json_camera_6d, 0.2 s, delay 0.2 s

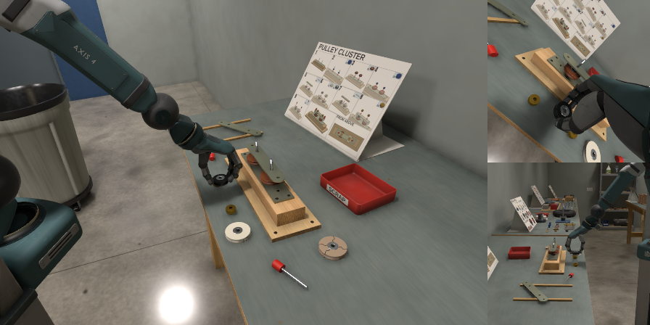R -59 37 804, 7 86 51, 93 -24 28, 33, tips 15 22 124, 21 70 125, 4 68 125. Base. Camera 505, -7 -86 -51
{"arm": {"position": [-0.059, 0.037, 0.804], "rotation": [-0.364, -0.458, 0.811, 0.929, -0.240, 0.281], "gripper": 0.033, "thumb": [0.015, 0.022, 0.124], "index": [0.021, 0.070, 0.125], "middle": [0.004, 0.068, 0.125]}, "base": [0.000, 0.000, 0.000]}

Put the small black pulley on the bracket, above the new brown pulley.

{"arm": {"position": [-0.047, -0.030, 0.782], "rotation": [-0.380, -0.454, 0.806, 0.923, -0.249, 0.295], "gripper": 0.018, "thumb": [0.016, 0.037, 0.121], "index": [0.021, 0.060, 0.123], "middle": [0.005, 0.063, 0.124]}, "base": [0.000, 0.000, 0.000]}
